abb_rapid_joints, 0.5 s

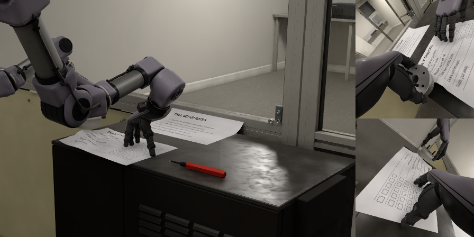R joints 25 -8 78 30 -91 -72, 536 -106 13, 1 2 -100, 21 98 2, 96, tips 15 -10 124, 26 104 125, 5 105 125, -16 104 122, -39 100 104. L joints 19 -10 92 10 -80 -33, 563 144 62, 0 0 -100, -82 57 0, 82, tips 15 0 125, 25 -97 127, 5 -98 125, -15 -94 122, -38 -93 108. Torso joints 574. Base. Camera -658 -1195 515, 76 60 -25, 63 -78 1
T_ROB_R: MoveAbsJ [24.6,-7.7,77.5,29.6,-91.1,-72.2], vmax, fine, tool0;
T_ROB_R: g_MoveTo 96.0;
T_ROB_R: Set_thumb [14.9,-9.6,123.6];
T_ROB_R: Set_index [25.7,103.6,125.1];
T_ROB_R: Set_middle [5.0,104.7,125.1];
T_ROB_R: Set_ring [-15.9,103.6,121.8];
T_ROB_R: Set_little [-39.3,100.1,104.2];
T_ROB_L: MoveAbsJ [19.1,-10.3,92.0,10.3,-80.1,-33.2], vmax, fine, tool0;
T_ROB_L: g_MoveTo 82.5;
T_ROB_L: Set_thumb [15.2,0.1,124.9];
T_ROB_L: Set_index [25.1,-97.2,126.5];
T_ROB_L: Set_middle [5.0,-97.6,125.2];
T_ROB_L: Set_ring [-15.0,-93.6,121.7];
T_ROB_L: Set_little [-37.7,-92.7,107.6];
Set_torso [574.0];
Set_base [0.0,0.0,0.0];

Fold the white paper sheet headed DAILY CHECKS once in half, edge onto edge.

T_ROB_R: MoveAbsJ [23.5,-2.4,80.2,35.5,-95.3,-74.4], vmax, fine, tool0;
T_ROB_R: g_MoveTo 91.3;
T_ROB_R: Set_thumb [16.4,-2.2,125.5];
T_ROB_R: Set_index [25.9,103.5,125.4];
T_ROB_R: Set_middle [5.0,104.2,125.3];
T_ROB_R: Set_ring [-16.1,104.2,121.7];
T_ROB_R: Set_little [-39.7,100.0,104.2];
T_ROB_L: MoveAbsJ [19.2,-10.3,92.2,10.2,-80.3,-33.2], vmax, fine, tool0;
T_ROB_L: g_MoveTo 67.8;
T_ROB_L: Set_thumb [17.9,-32.5,123.1];
T_ROB_L: Set_index [24.1,-79.8,128.4];
T_ROB_L: Set_middle [5.0,-82.2,124.4];
T_ROB_L: Set_ring [-15.3,-92.6,121.7];
T_ROB_L: Set_little [-38.0,-92.9,108.1];
